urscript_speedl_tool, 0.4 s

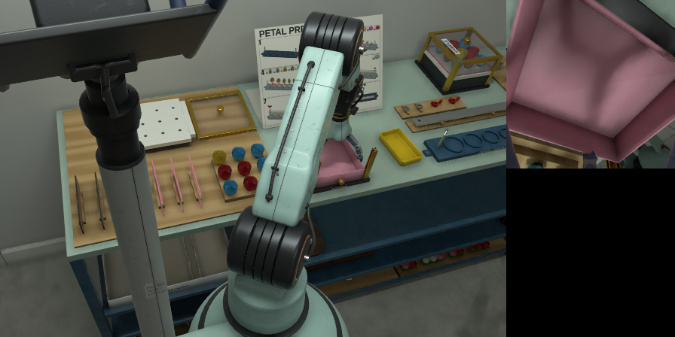R 287 988 929, 1 100 -2, 30 -2 -95, 142, tips 0 -88 142, 80 44 139, -80 44 139. Base. Camera 1030, 5 75 66, 100 -7 0

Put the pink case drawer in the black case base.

speedl(in_tool([0.000, 0.000, -0.011, 0.00, 0.00, 0.00]), a=5)
rq_move(0)
set_thumb([-0.003, -0.009, -0.005])
set_index([0.101, 0.019, -0.027])
set_middle([-0.097, 0.019, -0.025])
set_base([0.000, 0.000, 0.000])
